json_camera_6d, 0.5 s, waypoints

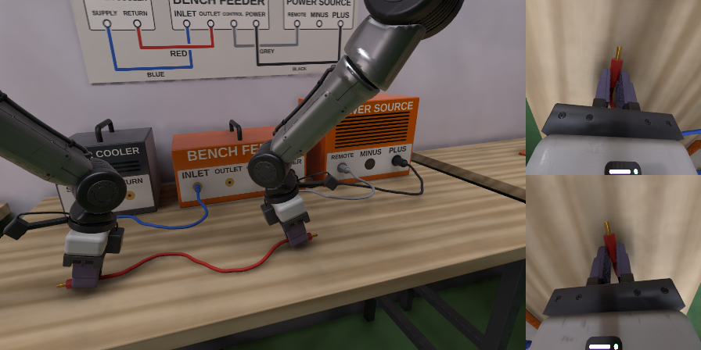R 70 127 610, 31 86 40, 28 32 -91, 13. L -310 178 510, -24 94 25, -26 -31 91, 13. Base. Camera 351, -4 -94 -34
{"right": {"position": [0.070, 0.127, 0.610], "rotation": [0.909, -0.392, 0.140, 0.276, 0.316, -0.908], "gripper": 0.013}, "left": {"position": [-0.310, 0.178, 0.510], "rotation": [-0.934, -0.155, -0.321, -0.262, -0.315, 0.912], "gripper": 0.013}, "base": [0.000, 0.000, 0.000]}

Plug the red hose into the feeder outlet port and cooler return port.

{"right": {"position": [0.018, 0.042, 0.632], "rotation": [0.604, -0.538, 0.588, 0.766, 0.189, -0.615], "gripper": 0.000}, "left": {"position": [-0.315, 0.091, 0.540], "rotation": [-0.914, -0.345, 0.212, 0.329, -0.328, 0.886], "gripper": 0.000}, "base": [0.000, 0.000, 0.000]}
